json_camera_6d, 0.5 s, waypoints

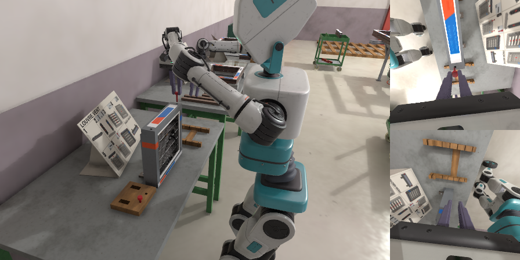R -6 -190 1395, -17 99 1, 95 17 -26, 20. L -85 -180 1235, 2 80 59, -95 -17 26, 18. Base. Camera 772, 2 -88 -47
{"right": {"position": [-0.006, -0.190, 1.395], "rotation": [0.260, 0.033, 0.965, 0.950, 0.168, -0.262], "gripper": 0.020}, "left": {"position": [-0.085, -0.180, 1.235], "rotation": [-0.307, 0.571, -0.761, -0.952, -0.166, 0.259], "gripper": 0.018}, "base": [0.000, 0.000, 0.000]}

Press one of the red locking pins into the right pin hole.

{"right": {"position": [-0.006, -0.190, 1.395], "rotation": [0.260, 0.033, 0.965, 0.950, 0.168, -0.262], "gripper": 0.020}, "left": {"position": [-0.087, -0.174, 1.240], "rotation": [-0.307, 0.571, -0.762, -0.952, -0.166, 0.259], "gripper": 0.000}, "base": [0.000, 0.000, 0.000]}
